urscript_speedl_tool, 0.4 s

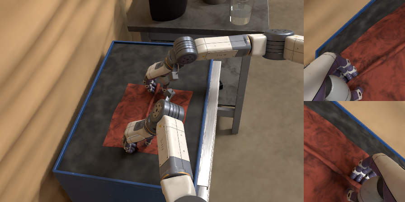R -65 870 831, -1 100 0, -97 -1 25, 21, tips 16 32 123, 21 67 125, 4 70 124, -12 68 121, -28 70 109. L -124 870 594, -1 100 1, 97 1 -25, 21, tips 16 -32 122, 21 -67 125, 4 -69 124, -13 -68 122, -27 -70 109. Base. Camera 1844, -8 74 67, 99 10 0

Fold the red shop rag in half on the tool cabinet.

speedl(in_tool([0.000, -0.012, 0.000, 0.00, 0.00, 0.00]), a=5) # right
rq_move(213) # right
set_thumb([0.003, 0.033, -0.007]) # right
set_index([0.000, -0.016, -0.003]) # right
set_middle([0.000, -0.006, -0.002]) # right
set_ring([0.000, -0.015, 0.002]) # right
set_little([0.000, -0.015, 0.002]) # right
speedl(in_tool([-0.001, 0.014, 0.000, 0.00, 0.00, 0.00]), a=5) # left
rq_move(210) # left
set_thumb([0.003, -0.030, -0.005]) # left
set_index([0.000, 0.012, -0.003]) # left
set_middle([0.000, 0.001, -0.002]) # left
set_ring([0.001, 0.012, 0.000]) # left
set_little([0.000, 0.012, 0.001]) # left
set_base([0.000, 0.000, 0.000])
